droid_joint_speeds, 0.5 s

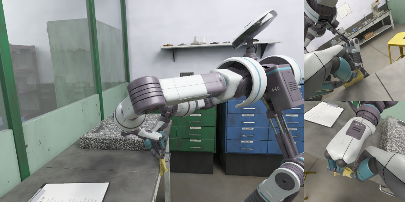R joints 90 -12 -90 97 56 -80 70, 361 425 894, -38 -7 -92, 67 66 -33, 0, tips 22 49 153, 26 69 155, 9 56 78. L joints 44 92 -48 111 128 -94 -123, 313 473 897, -26 -18 -95, 68 66 -31, 0, tips 22 -49 151, 25 -70 153, 9 -56 78. Torso joints 473. Camera -533 1104 1401, 80 -56 -19, -58 -81 -4

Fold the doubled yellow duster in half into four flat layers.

[0.00, -0.07, 0.02, -0.21, 0.03, 0.06, -0.13, 1.00, 0.000, 0.000, 0.000, 0.000, 0.000, 0.000, 0.000, 0.000, 0.000, 0.04, -0.11, 0.05, -0.19, -0.04, -0.15, -0.03, 1.00, 0.000, 0.000, 0.000, 0.000, 0.000, 0.000, 0.000, 0.000, 0.000, 0.000]
